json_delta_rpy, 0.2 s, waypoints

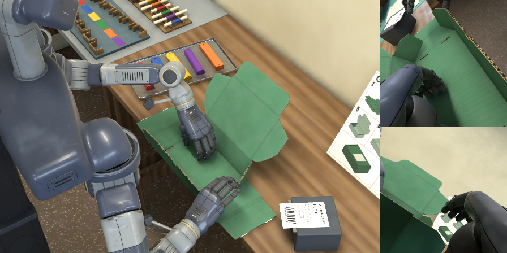R 377 -181 68, 83 23 -51, 50 13 86, 78, tips 15 -1 125, 21 93 126, 4 93 125, -13 93 122, -28 95 107. L 431 39 17, 1 0 -100, -4 100 0, 57, tips 15 -10 125, 21 -81 125, 4 -84 125, -12 -85 122, -27 -87 109. Base. Camera -173 -942 1259, 37 61 -70, 84 -54 -3

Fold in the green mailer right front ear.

{"right": {"position": {"x": 18.1, "y": 6.9, "z": -0.7}, "rotation": {"roll": 0.1, "pitch": -1.0, "yaw": -1.0}, "grip": 0.81, "thumb": {"thumb_x": -0.3, "thumb_y": 1.2, "thumb_z": 0.1}, "index": {"index_x": -0.1, "index_y": -1.0, "index_z": -0.1}, "middle": {"middle_x": 0.1, "middle_y": 0.2, "middle_z": 0.0}, "ring": {"ring_x": 0.0, "ring_y": 0.2, "ring_z": 0.0}, "little": {"little_x": 0.4, "little_y": -0.8, "little_z": 0.4}}, "left": {"position": {"x": -0.9, "y": 1.6, "z": -10.5}, "rotation": {"roll": -0.4, "pitch": 0.3, "yaw": -0.2}, "grip": 0.61, "thumb": {"thumb_x": -0.1, "thumb_y": -0.1, "thumb_z": 0.3}, "index": {"index_x": 0.4, "index_y": -3.0, "index_z": 0.3}, "middle": {"middle_x": 0.0, "middle_y": 0.5, "middle_z": 0.6}, "ring": {"ring_x": 0.0, "ring_y": 1.2, "ring_z": 0.0}, "little": {"little_x": -0.4, "little_y": 0.7, "little_z": 0.0}}, "base": {"forward": 0.5, "left": 0.4, "turn_left": 0.0}}
